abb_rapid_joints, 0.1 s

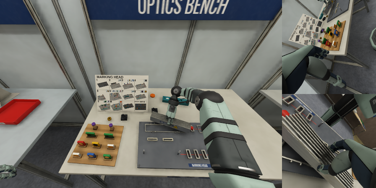R joints 104 23 -4 50 -70 -83 -100, 487 -304 92, 3 0 -100, -81 59 -2, 42, tips 13 12 105, 20 66 105, 6 66 106, -9 36 47. L joints 86 102 108 96 84 -34 -144, 321 476 181, 0 0 -100, -57 82 0, 81, tips 13 10 103, 18 -89 104, 3 -89 105, -11 -90 102. Torso joints 777. Base. Head -13 40. Camera 139 -20 670, 74 -18 -65, -23 -97 0
T_ROB_R: MoveAbsJ [104.1,23.3,-4.0,50.3,-69.6,-82.5,-100.1], vmax, fine, tool0;
T_ROB_R: g_MoveTo 41.7;
T_ROB_R: Set_thumb [12.8,11.6,104.6];
T_ROB_R: Set_index [19.7,65.9,105.4];
T_ROB_R: Set_middle [5.9,66.0,105.5];
T_ROB_R: Set_ring [-8.7,36.0,46.6];
T_ROB_L: MoveAbsJ [86.0,102.2,108.1,96.1,83.5,-34.2,-144.4], vmax, fine, tool0;
T_ROB_L: g_MoveTo 80.6;
T_ROB_L: Set_thumb [12.6,10.3,103.3];
T_ROB_L: Set_index [17.7,-89.0,104.3];
T_ROB_L: Set_middle [3.4,-89.5,105.3];
T_ROB_L: Set_ring [-10.6,-90.1,102.1];
Set_torso [777.1];
Set_base [0.0,0.0,0.0];
Set_head [-13.4,40.2];

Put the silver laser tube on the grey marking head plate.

T_ROB_R: MoveAbsJ [104.2,16.8,-8.2,51.4,-71.8,-83.7,-108.8], vmax, fine, tool0;
T_ROB_R: g_MoveTo 27.0;
T_ROB_R: Set_thumb [15.7,46.9,93.4];
T_ROB_R: Set_index [18.0,47.0,101.4];
T_ROB_R: Set_middle [4.6,48.2,100.0];
T_ROB_R: Set_ring [-8.7,36.0,46.5];
T_ROB_L: MoveAbsJ [86.0,102.4,107.9,96.1,83.2,-34.3,-144.5], vmax, fine, tool0;
Set_torso [777.9];
Set_base [-0.1,0.2,0.0];
